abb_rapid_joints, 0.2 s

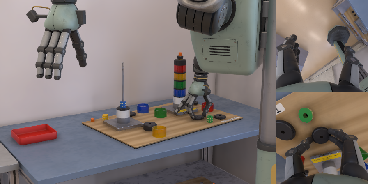R joints 80 96 -120 109 -48 -8 54, 294 -516 30, 5 6 -100, 71 70 8, 45, tips 0 -36 145, 23 24 146, 0 26 147, -23 92 138. L joints 14 130 -5 127 -72 37 -144, 339 445 406, 0 0 -100, 0 -100 0, 126, tips 0 76 145, 23 -74 147, 0 -74 147, -23 -74 147. Torso joints 795. Base. Camera -246 1357 608, 39 -89 -24, -92 -40 0
T_ROB_R: MoveAbsJ [80.1,95.6,-119.8,109.1,-47.9,-8.1,53.8], vmax, fine, tool0;
T_ROB_R: g_MoveTo 44.6;
T_ROB_R: Set_thumb [0.0,-36.1,144.8];
T_ROB_R: Set_index [23.0,24.2,146.4];
T_ROB_R: Set_middle [0.0,26.3,146.5];
T_ROB_R: Set_ring [-23.0,92.3,137.7];
T_ROB_L: MoveAbsJ [13.5,129.8,-5.3,127.0,-72.3,36.6,-143.8], vmax, fine, tool0;
T_ROB_L: g_MoveTo 126.1;
T_ROB_L: Set_thumb [0.0,75.7,144.9];
T_ROB_L: Set_index [23.0,-74.1,146.5];
T_ROB_L: Set_middle [0.0,-74.1,146.5];
T_ROB_L: Set_ring [-23.0,-74.1,146.5];
Set_torso [795.4];
Set_base [0.0,0.0,0.0];

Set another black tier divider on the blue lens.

T_ROB_R: MoveAbsJ [80.3,96.4,-119.1,109.6,-48.6,-7.9,53.7], vmax, fine, tool0;
T_ROB_R: g_MoveTo 29.6;
T_ROB_R: Set_thumb [0.0,-31.9,143.8];
T_ROB_R: Set_index [23.0,18.2,145.4];
T_ROB_R: Set_middle [0.0,22.3,145.5];
T_ROB_R: Set_ring [-23.0,92.6,137.7];
T_ROB_L: MoveAbsJ [13.6,129.8,-5.4,127.1,-72.3,36.6,-143.8], vmax, fine, tool0;
Set_base [-0.2,0.0,0.0];
